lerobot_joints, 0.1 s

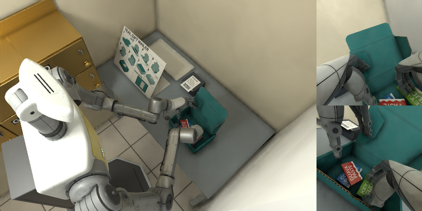R joints 24 11 -48 80 9 -61 44, 591 -17 848, -14 6 -99, 96 23 -12, 42, tips 14 22 134, 25 81 135, 7 78 134, -11 80 131. L joints 10 18 -40 92 -22 -41 71, 621 97 927, 35 -27 -90, -94 -10 -33, 102, tips 9 9 133, 25 -108 136, 6 -111 136, -11 -112 132. Torso joints 940. Base. Camera 223 -366 2146, 19 42 -89, 89 -45 -2
{"right_j1.pos": 23.8, "right_j2.pos": 10.9, "right_j3.pos": -48.3, "right_j4.pos": 80.0, "right_j5.pos": 9.0, "right_j6.pos": -60.8, "right_j7.pos": 43.5, "right_grip.pos": 40, "right_thumb_x.pos": 13.9, "right_thumb_y.pos": 21.8, "right_thumb_z.pos": 134.0, "right_index_x.pos": 25.0, "right_index_y.pos": 81.3, "right_index_z.pos": 135.4, "right_middle_x.pos": 6.6, "right_middle_y.pos": 78.4, "right_middle_z.pos": 134.5, "right_ring_x.pos": -11.4, "right_ring_y.pos": 79.9, "right_ring_z.pos": 130.9, "left_j1.pos": 9.9, "left_j2.pos": 17.8, "left_j3.pos": -40.3, "left_j4.pos": 92.4, "left_j5.pos": -22.0, "left_j6.pos": -41.4, "left_j7.pos": 71.2, "left_grip.pos": 98, "left_thumb_x.pos": 8.9, "left_thumb_y.pos": 8.8, "left_thumb_z.pos": 133.4, "left_index_x.pos": 24.6, "left_index_y.pos": -107.9, "left_index_z.pos": 136.2, "left_middle_x.pos": 6.5, "left_middle_y.pos": -110.7, "left_middle_z.pos": 135.5, "left_ring_x.pos": -11.3, "left_ring_y.pos": -111.8, "left_ring_z.pos": 131.8, "t1.pos": 940.1, "forward.pos": 0.0, "left.pos": 0.0, "turn_left.pos": 0.0}

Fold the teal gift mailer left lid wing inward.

{"right_j1.pos": 24.2, "right_j2.pos": 10.6, "right_j3.pos": -48.4, "right_j4.pos": 78.1, "right_j5.pos": 10.5, "right_j6.pos": -60.3, "right_j7.pos": 42.9, "right_grip.pos": 51, "right_thumb_x.pos": 13.7, "right_thumb_y.pos": 22.0, "right_thumb_z.pos": 134.0, "right_index_x.pos": 25.0, "right_index_y.pos": 79.3, "right_index_z.pos": 135.4, "right_middle_x.pos": 7.3, "right_middle_y.pos": 102.4, "right_middle_z.pos": 138.4, "right_ring_x.pos": -11.5, "right_ring_y.pos": 79.8, "right_ring_z.pos": 130.9, "left_j1.pos": 10.2, "left_j2.pos": 17.8, "left_j3.pos": -40.4, "left_j4.pos": 92.1, "left_j5.pos": -21.6, "left_j6.pos": -41.4, "left_j7.pos": 71.1, "left_grip.pos": 100, "left_thumb_x.pos": 8.6, "left_thumb_y.pos": 8.4, "left_thumb_z.pos": 134.0, "left_index_x.pos": 24.5, "left_index_y.pos": -111.7, "left_index_z.pos": 134.7, "left_middle_x.pos": 6.4, "left_middle_y.pos": -114.1, "left_middle_z.pos": 134.9, "left_ring_x.pos": -11.3, "left_ring_y.pos": -111.8, "left_ring_z.pos": 130.8, "t1.pos": 939.2, "forward.pos": 0.2, "left.pos": -0.1, "turn_left.pos": 0.0}
